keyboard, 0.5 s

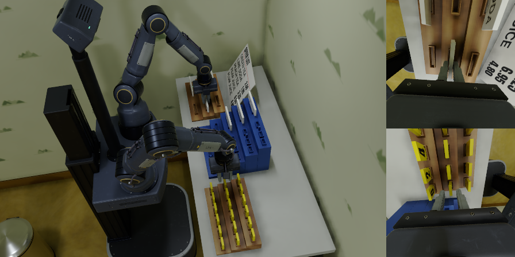R 22 1267 832, 0 100 0, -99 0 -13, 29. L -43 1306 1308, 0 100 0, 99 0 13, 12. Base. Camera 1370, -6 75 65, 100 8 0

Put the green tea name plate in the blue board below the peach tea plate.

L> d1 r11 x12
